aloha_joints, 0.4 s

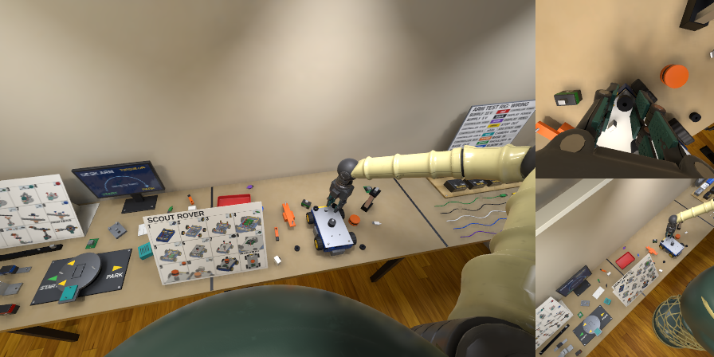R joints 94 63 52 105 82 56 -74, 641 -424 864, 0 0 -100, -88 -47 0, 31. Torso joints 827. Base. Camera 128 -16 1674, 66 -12 -74, -18 -98 0
[1.639, 1.101, 0.901, 1.837, 1.424, 0.976, -1.294, 0.28, 0.827, 0.000, 0.000, 0.000]

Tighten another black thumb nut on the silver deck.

[1.632, 1.104, 0.907, 1.836, 1.423, 0.976, -0.906, 0.13, 0.827, 0.000, 0.000, 0.000]
